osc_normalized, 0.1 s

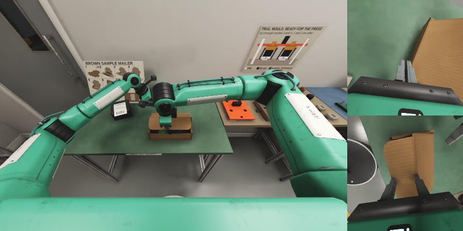R 486 32 173, 26 -1 -97, 97 0 26, 46. L 663 102 126, 8 -51 -86, -97 -25 6, 4. Base. Head 0 48. Camera 134 1 614, 67 0 -75, 0 -100 0

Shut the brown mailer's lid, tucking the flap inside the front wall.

[0.000, -0.002, 0.000, 0.000, 0.000, 0.000, 0.16, -0.008, -0.067, -0.023, 0.032, 0.075, -0.084, 0.99, 0.000, 0.000, 0.000, 0.000, 0.000]
